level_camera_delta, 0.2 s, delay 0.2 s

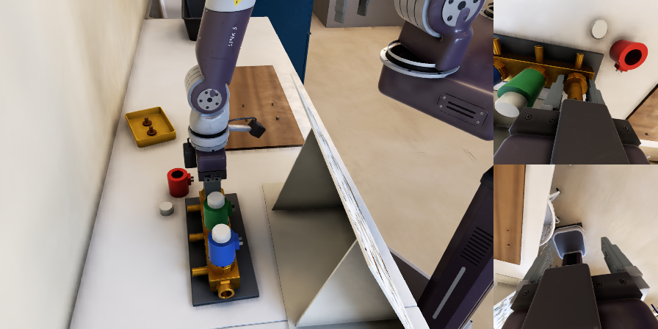R 311 354 1149, 0 100 0, 77 0 64, 94. L -58 512 547, 0 100 0, -16 0 99, 44. Base. Camera 571, 1 63 78, 100 -2 0

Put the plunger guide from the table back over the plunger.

R500500500500500500500 L504503505500500500490 B500500500
